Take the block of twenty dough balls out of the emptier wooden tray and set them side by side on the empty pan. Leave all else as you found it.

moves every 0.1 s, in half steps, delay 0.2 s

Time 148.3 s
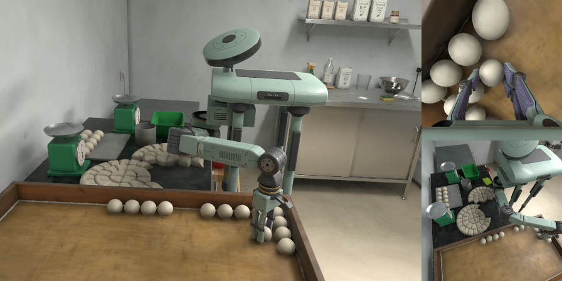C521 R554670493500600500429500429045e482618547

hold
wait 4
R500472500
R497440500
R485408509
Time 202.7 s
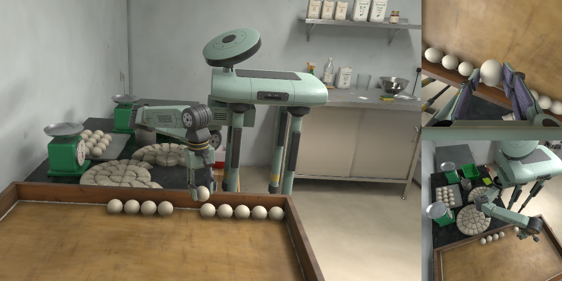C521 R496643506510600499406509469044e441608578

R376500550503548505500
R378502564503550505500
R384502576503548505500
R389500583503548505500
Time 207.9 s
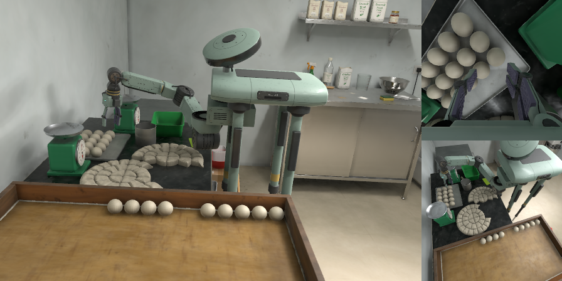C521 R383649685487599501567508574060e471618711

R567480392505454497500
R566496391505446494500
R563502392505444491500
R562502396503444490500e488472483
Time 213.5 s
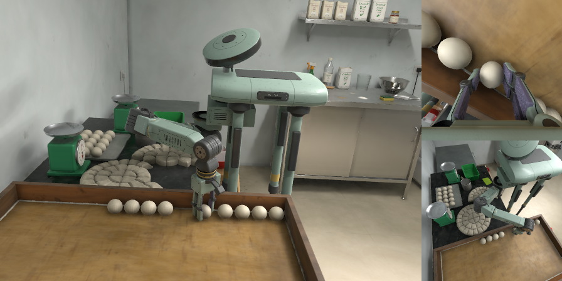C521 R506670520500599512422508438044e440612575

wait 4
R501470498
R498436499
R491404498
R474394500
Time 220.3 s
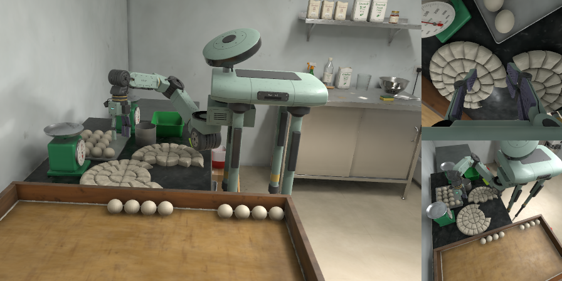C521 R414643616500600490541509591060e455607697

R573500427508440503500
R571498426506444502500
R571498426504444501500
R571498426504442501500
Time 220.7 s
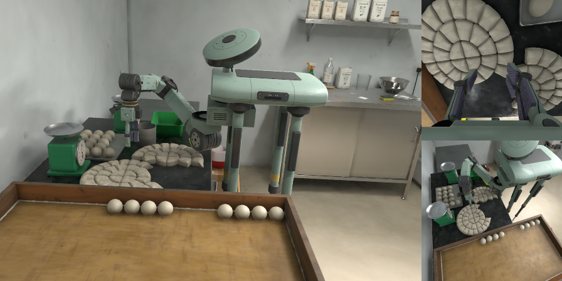C521 R428643601500600496500504600060e446604687

R569498429504442501500
R568500434503442500500e452492422
R572504432503442500504e444506410
R573504433501444498500e449510404
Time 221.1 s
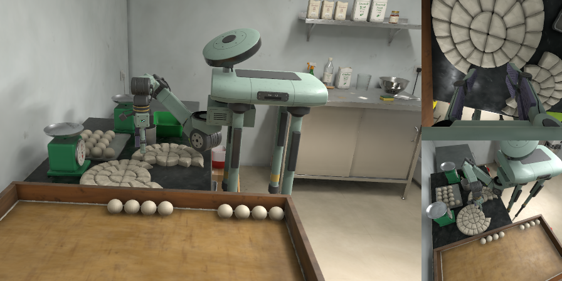C521 R443642586500600500459500591060e436601672

R573504433501444498500
R576502435501442498500e471496395
R577502438504442498500e463518376
R577502438505442497500e469522371
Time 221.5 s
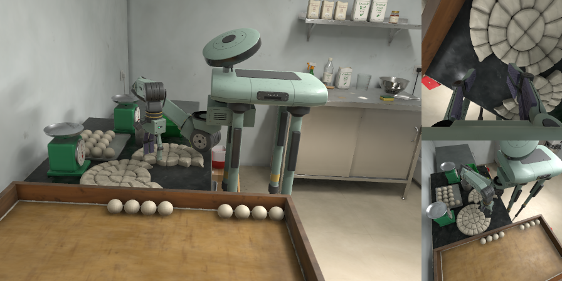C521 R458643572500600502426498567064e427601651

R576502440505442497500e488510376
R574498441505444497500
R576498443504444495500
R577500441504444495500
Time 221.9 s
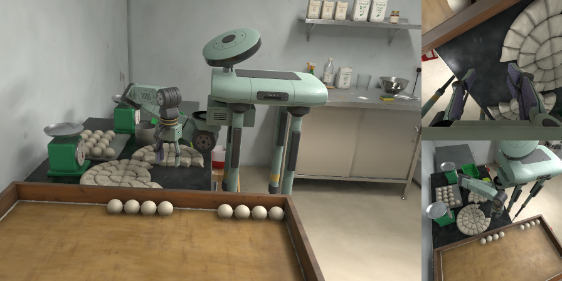C521 R474643559500600506405498531064e424603624

R580500441504444495500
R582500438504442495500
R582500438503442492500
R580504438503442492500
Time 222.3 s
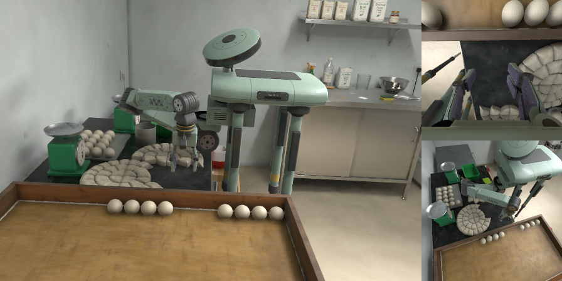C521 R490643546499600510400500490064e430602600

R577506438501444493500e551524400
R585510434501450493500
R586516436499460494500
R577526441498474496500
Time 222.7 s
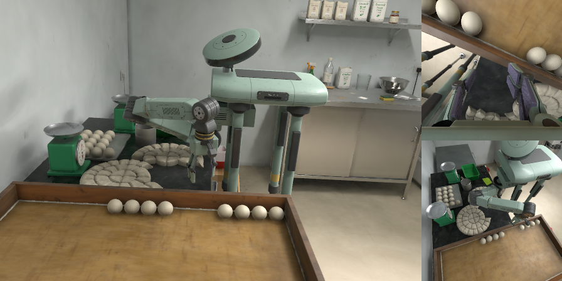C521 R507644533500599512413506451064e441606578

R560532450
R537532466498498499500
R522528479
R507520491
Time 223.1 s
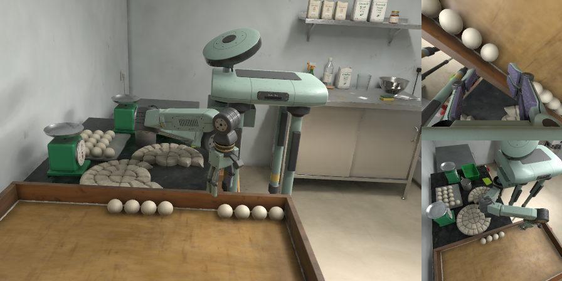C521 R521649522499599513422508437064e452609566

R501512496
hold
hold
hold
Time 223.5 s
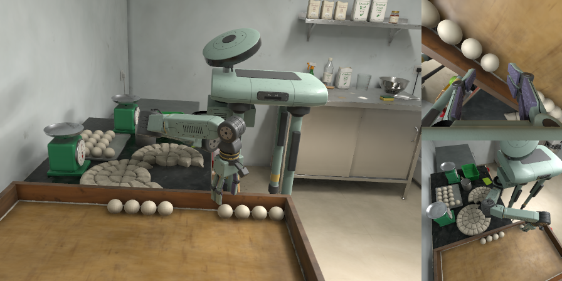C521 R523653520500599512422508437064e452610565

R499532504
R499562507
R497570508
R496554505
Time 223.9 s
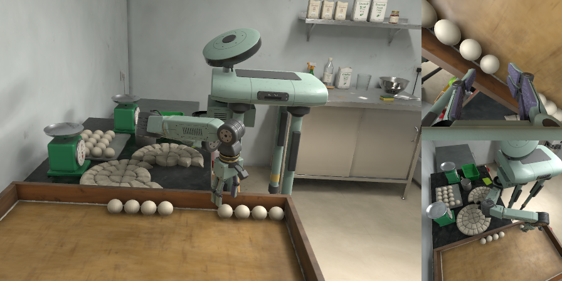C521 R523659520500599512422507437064e451613565

R488532496
R480514487
R488514493
R502522507500500500480
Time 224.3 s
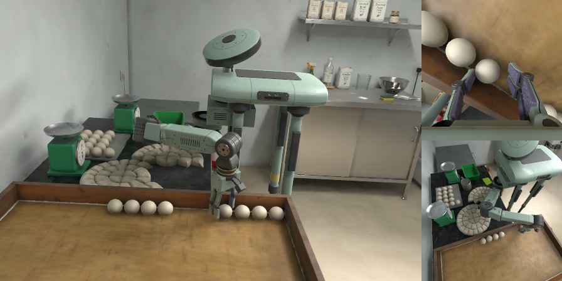C521 R521667520500599512422508437064e448616565

R508518509
hold
hold
hold
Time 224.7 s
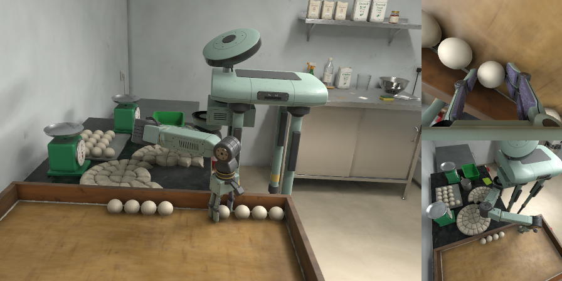C521 R521670521500599512422508437051e448618565

hold
hold
hold
R500500500500500500497
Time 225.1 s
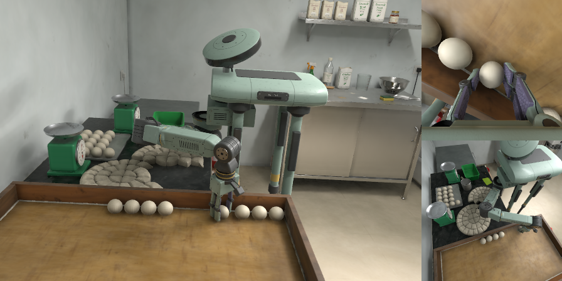C521 R521670521500599512422508437046e448618565

hold
hold
hold
hold
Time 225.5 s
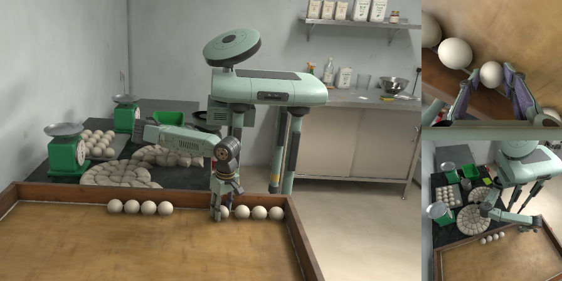C521 R521670521500599512422508437044e448618565

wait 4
R500470500
R496436499
R490404497
R472392496500502500500
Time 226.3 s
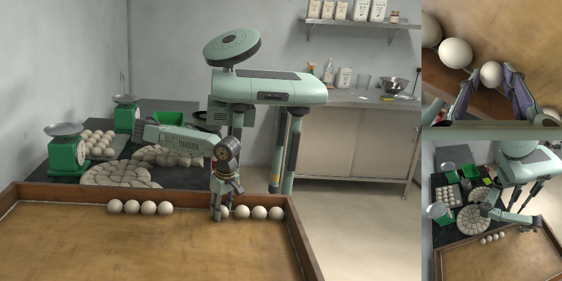C521 R521666521500599512422508437044e449615566

R434408496500508500500e480470532
R396432499500518503500
R379466504501532506500
R380484510499546507500
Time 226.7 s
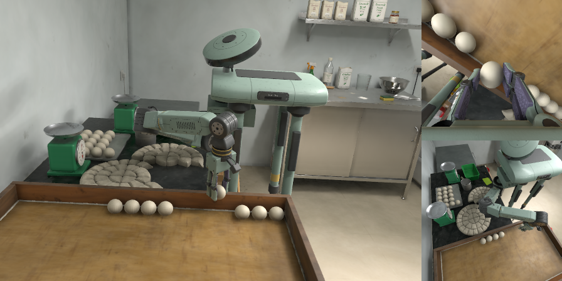C521 R512646520500599512420507441044e445608573

R384494528498556506500
R396498548498558506500
R414498567497556508500
R427496580495556506500
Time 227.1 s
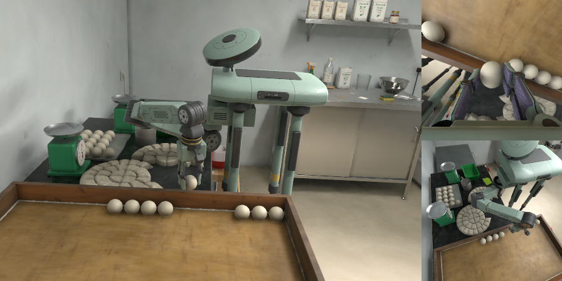C521 R487643524501599511405504470044e433605590

R433496588495556506500e461490617
R434498590496558505500
R435502589498556503500
R438502588496556502500
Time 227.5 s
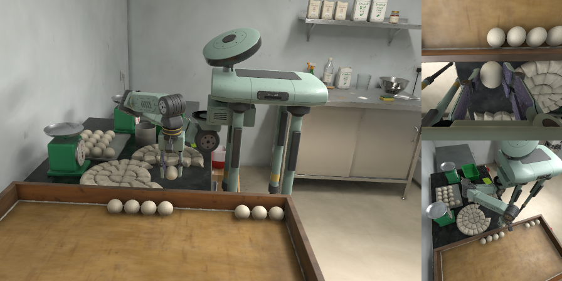C521 R472642541500600506401499511044e425603615

R439502590496556502500
R439500590496556502500
R438502588496556502500e510512623
R438502588497556500500e518518619
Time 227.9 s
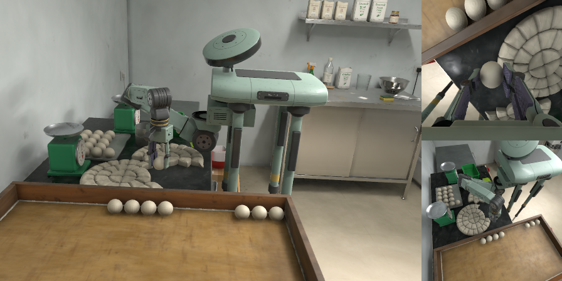C521 R459643560500600503413499550044e424603642

R434502590499558502500e528518616
R435500589500556500500
R435500589500556500500
R434500590498558499500
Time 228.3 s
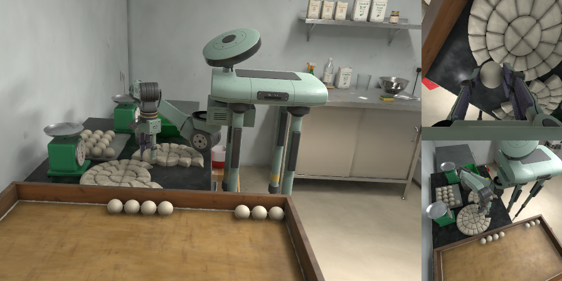C521 R446643579500600500441500581044e430607667

R437498586496556499500
R436498584496556499500
R436498584497556498500
R435500586495556496500e552522567
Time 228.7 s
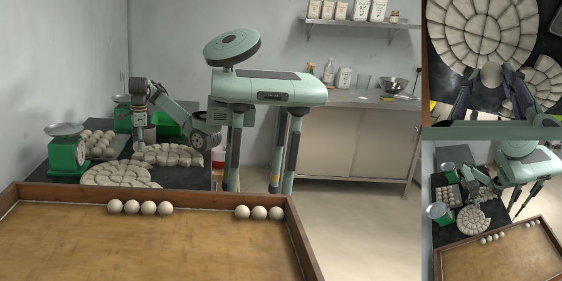C521 R433643598501600497478503598044e441611687

R435500586494556498500e551522558
R433502588494558495500e555516553
R436500587495556493500e568486543
R436500587497556495500e565476534
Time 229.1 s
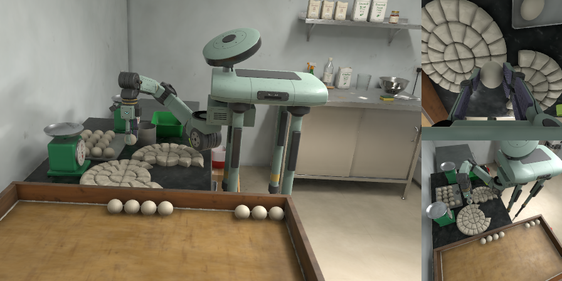C521 R420643616501600492519508598044e452616700

R435502592498556496500
R431506594498550496500
R431518591500538497500
R437532583501526498500
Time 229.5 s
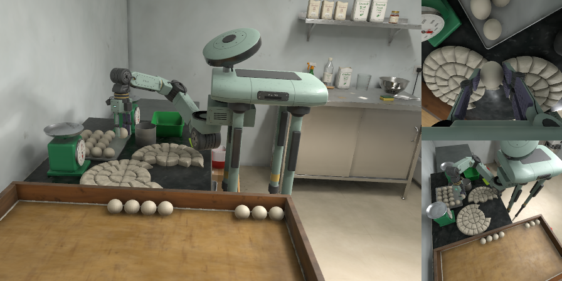C521 R407644635502599488557509582044e463613706

R449546572501514498500
R463554557500506500500
R477562533
R489566511
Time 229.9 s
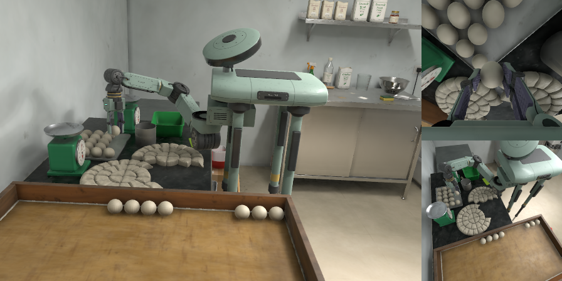C521 R395651652502599487570508571044e465619708

R495564496
R495554491502500501500
R496546489
R497538490
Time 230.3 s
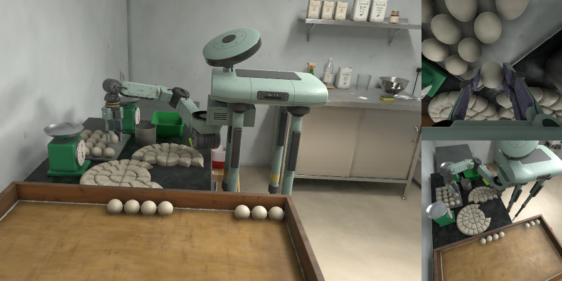C521 R392664654502599487570508571044e465625710

R501528493
R501518496500500500516
R500510497
hold
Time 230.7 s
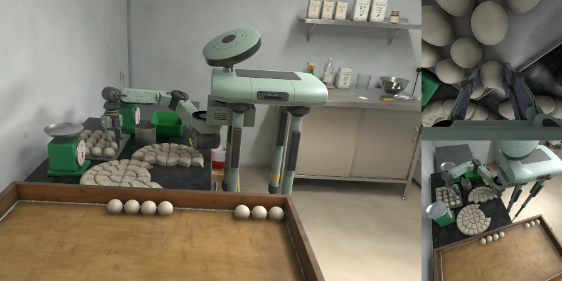C521 R392671652501599488570508571044e464627711

hold
hold
hold
R500466500
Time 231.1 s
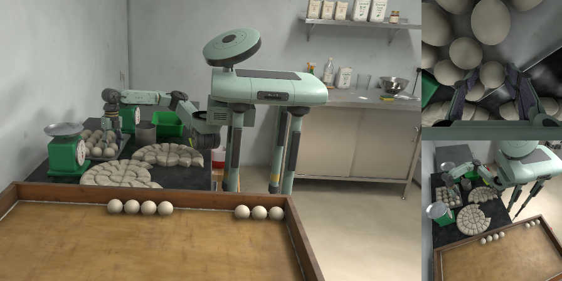C521 R392672652502599488570508571058e464627710

R501428498e497468490
R513400480e496458486
R531394458500496500500
R551410436502488501500
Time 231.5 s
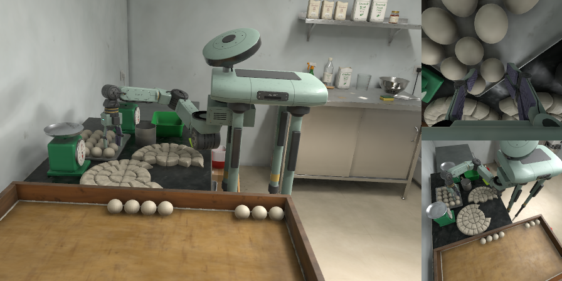C521 R392662652502599487570508571060e463622709

R565430421500480503500
R573454410500466503500
R574476406502452504500
R572494406503446505500
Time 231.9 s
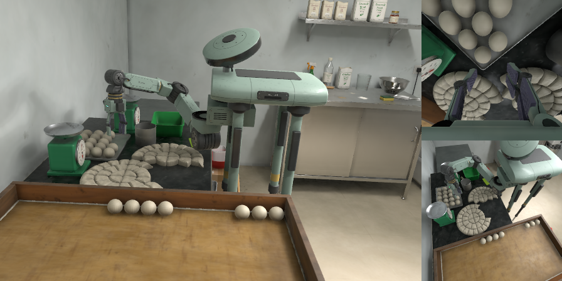C521 R403645638501599488563509577060e462613705

R568500411503444505500
R568500414505444504500
R570500415505444504500
R570500415505444504500e446490449
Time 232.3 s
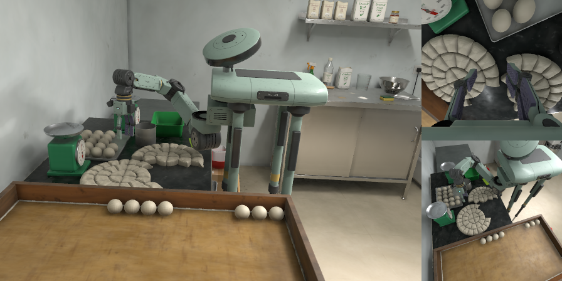C521 R417643619501600492529508595060e455610699

R571502413506444502500
R569502412506444502500
R569502412504446501500
R571500413504444501500
